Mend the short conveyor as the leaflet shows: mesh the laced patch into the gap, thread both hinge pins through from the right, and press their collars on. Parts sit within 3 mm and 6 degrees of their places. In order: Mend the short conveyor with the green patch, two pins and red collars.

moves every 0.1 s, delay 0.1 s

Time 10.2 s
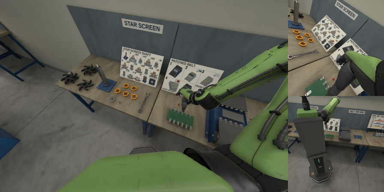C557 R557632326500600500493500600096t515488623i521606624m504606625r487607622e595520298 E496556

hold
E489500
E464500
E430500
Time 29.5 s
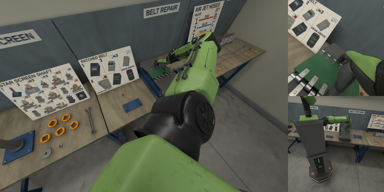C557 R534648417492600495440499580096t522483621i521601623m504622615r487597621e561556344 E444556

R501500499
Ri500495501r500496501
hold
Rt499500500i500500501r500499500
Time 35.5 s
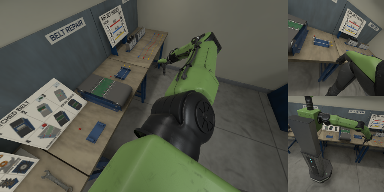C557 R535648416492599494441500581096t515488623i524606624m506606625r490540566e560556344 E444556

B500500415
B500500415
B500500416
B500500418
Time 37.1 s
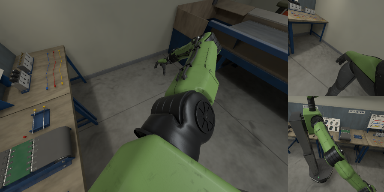C557 R535648416492600494441500581096t515488623i524606624m506606625r490540566e560556344 E444556

B500500476
B500500482
R498500500 B500500488
hold
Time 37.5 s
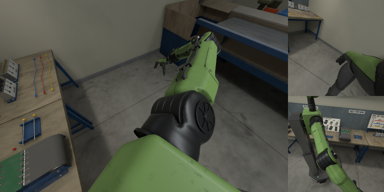C557 R535648417492599494441500581096t515488623i524606624m506606625r490540566e560556344 E444556

B507500500
B519500501
B533500501
B545500501
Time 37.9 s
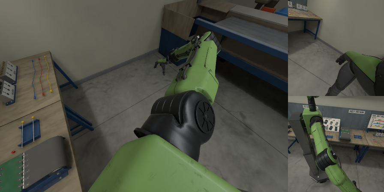C557 R534647417492599494441500581096t515488623i524606624m506606625r490540566e559556345 E444556

B554500501
B559500500
B561500500
B557500500
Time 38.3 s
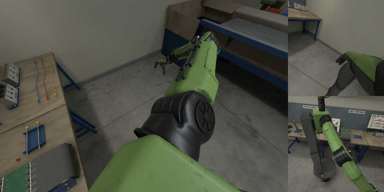C557 R535648417492600494441500581096t515488623i524606624m506606625r490540566e560555344 E444556

B550500500
B540500500
R502499498 B527500500
B512500500
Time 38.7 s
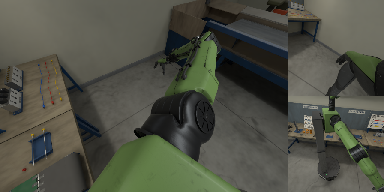C557 R535648416493600494441501581096t515488623i524606624m506606625r490540566e560555344 E444556

B503500503
B499500509
B499500517
B500500524
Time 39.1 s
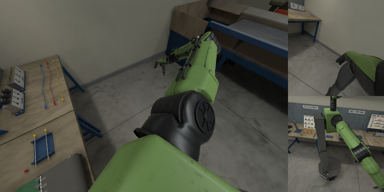C557 R534648417492599494441500581096t515488623i524606624m506606625r490540566e558555345 E444556

R497500501 B500500532
B500500538
R499499499 B500500545
B500500550
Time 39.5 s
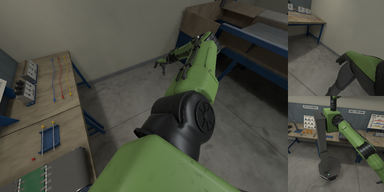C557 R534648416492599494441500581096t515488623i524606624m506606625r490540566e558555345 E444556

B500500557
B500500562
B500500567
R499499499 B500500571
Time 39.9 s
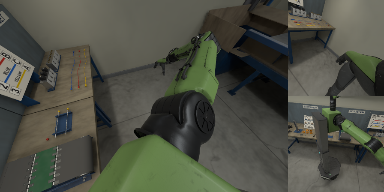C557 R534648416492599494441500581096t515488623i524606624m506606625r490540566e560555344 E444556

R499499499 B500500575
B500500578
B500500580
B500500582
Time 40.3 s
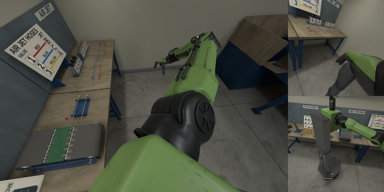C557 R534648416492599494441500580096t515488623i524606624m506606625r490540566e560555344 E444556

B500500584
B500500584
B500500584
B500500583
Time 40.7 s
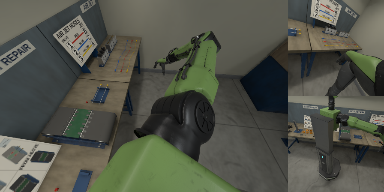C557 R534648416492599494441501580096t515488623i524606624m506606625r490540566e560555344 E444556

B500500582
B500500579
B500500577
B500500573
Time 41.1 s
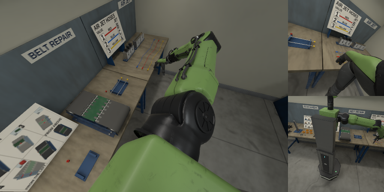C557 R534648416492599494441501580096t515488623i524606624m506606625r490540566e556555346 E444556

B500500568
B500500564
B500500559
B500500554
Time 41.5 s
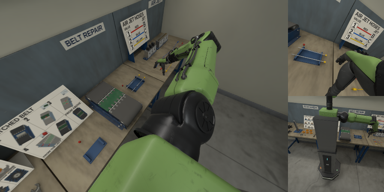C557 R534648416492599494441501580096t515488623i524606624m506606625r490540566e560555344 E444556

B500500548
R501500500 B500500541
B500500534
B500500527
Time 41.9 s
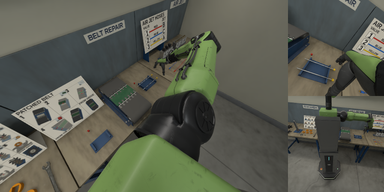C557 R534648417492600494441501581096t515488623i524606624m506606625r490540566e559555345 E444556

R501500499 B500500520
B500500513
R501500500
hold
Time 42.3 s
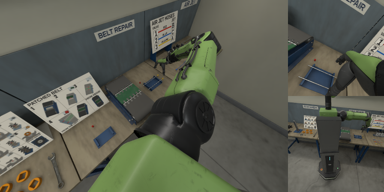C557 R534648416492600494441501581096t515488623i524606624m506606625r490540566e560555344 E444556

hold
hold
hold
R499501500502499500500t500503501i500497501m500497500
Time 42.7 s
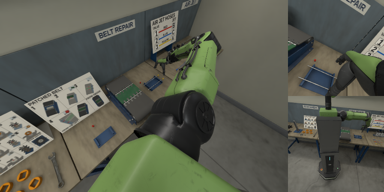C557 R534648417492600494441500581096t515488623i524606624m506606625r490540566e560555344 E444556

R499503499505497501500t500511501i500488501m500488500
R500505499507495501500t499512501m500488500
R501506499509495501500t499512500i500489500m500488500
R500505500508495501500t500511500i500489500m500488500
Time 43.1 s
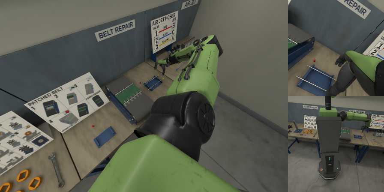C557 R534649417492600501437494577080t515500625i523594625m506595625r490540566e563558343 E444556

R500504500506496500500t500512500i500488500m500488500
R500503500504498500500t500512500i500489500m500488500
R500502499503499500500t500511500i500489500m500488500
R500501500t500510500i500488500m500488500
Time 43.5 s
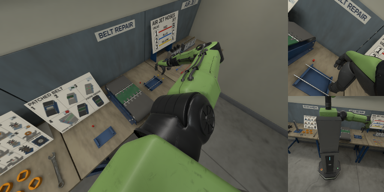C557 R534651417491599510433487573047t515516625i523578626m506577625r490540566e567563340 E444556

Rt500509500i500494500m500495500
R500500500t500503500i500496500m500496500
Rm500499500
Rt500504499i500496499m500496499r500500499
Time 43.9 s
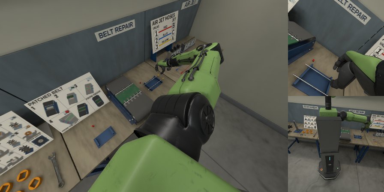C557 R535651417491599510433486573033t515523625i523570626m506570625r490540566e567563339 E444556

R500503499t500503499i500498499m500498499r501500500e500504500
R500510499t500501500i500501500m501500500e500511500
R500517500m500501501r500500501e501518499
R499523501e501523499
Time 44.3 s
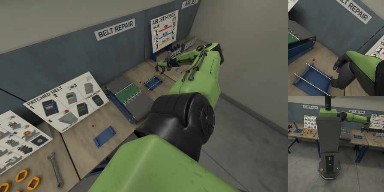C557 R535652417491599510433486573029t515525624i523569625m507569625r491540566e567562340 E444556

R499528501e502526498
R500527501e502526498
R500523501e501523499
R500522502e500522500
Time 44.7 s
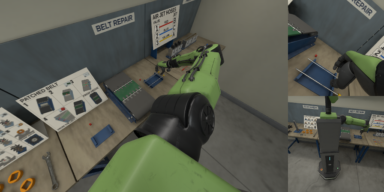C557 R535653417491599511433486573030t515524624i523570625m506569626r490540566e567564339 E444556

R499523502e500522500
R499524501e501523499
R500524501e501523499
R500523501e500523500
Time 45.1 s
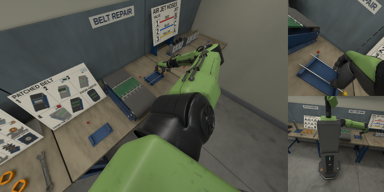C557 R535653417491599511433486573030t515524624i523570625m506569626r490540566e567562339 E444556

R500520502e499521501
R499515502e498517502
R499509501
hold
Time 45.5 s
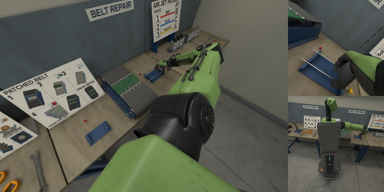C557 R534651417491599510433486573030t515524624i523570625m506569626r490540566e566563339 E444556

hold
hold
R500500499
hold
R500502499
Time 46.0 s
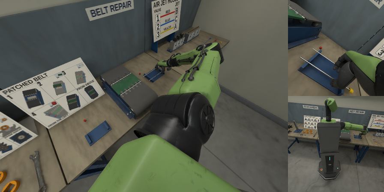C557 R534651417491599510433486573030t515524624i523570625m506569626r490540566e567563340 E444556

R500508499e500509500
R500513500e500515500
R500514501e500515500
R500507501
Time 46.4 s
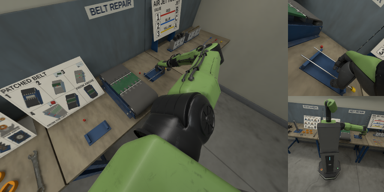C557 R535652417491599510433486573030t515524624i523570625m506569626r490540566e567563340 E444556

hold
hold
hold
hold
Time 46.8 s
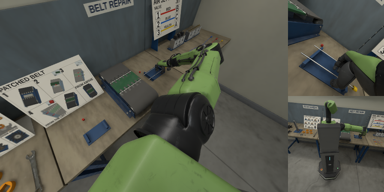C557 R535651417491599510433486573030t515524624i523570625m506569626r490540566e567563340 E444556

Rt500503500i500498500m500497500
Rt500505500i500495500m500494500
Rt500505500i500495500
Rt500505500i500495500m500494500
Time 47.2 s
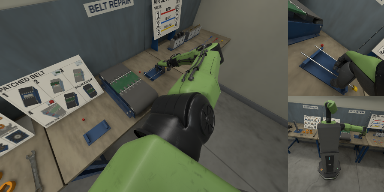C557 R535652417491599510433486573025t515527624i523568625m506566626r490540566e567563339 E444556

Rt500504500i500495500m500494500
Rt500504500i500495500m500494500
Rt500504500i500495500m500494500
Rt500504500i500495500m500494500
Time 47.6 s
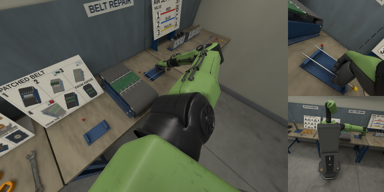C557 R535652417491599510433486573011t515533624i524560626m506558626r490540566e567563339 E444556

Rt500505500i500494500m500494499
Rt500505500i500494500
Rt500500499i500494500m500499499
Rt501507498i499497499m500495498r500500499
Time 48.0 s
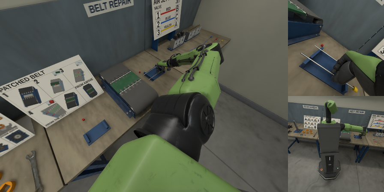C557 R535652417491599510433486573003t515536625i524554626m506553626r490540566e567563339 E444556

Rt501515495i498495497m499492496r500500497
Rt502522491i498492495m499489494
Rm499489494r500500497
Rt502520492i498490496m499488494r500500497
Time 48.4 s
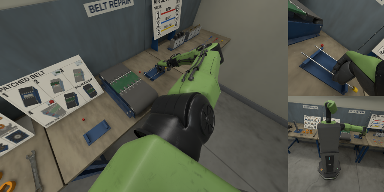C557 R535652417491599510433486573000t515538624i524553625m507553626r490540564e567563339 E444556

Rr500500497
R499500500r500500497
R498499500
Rr500501497
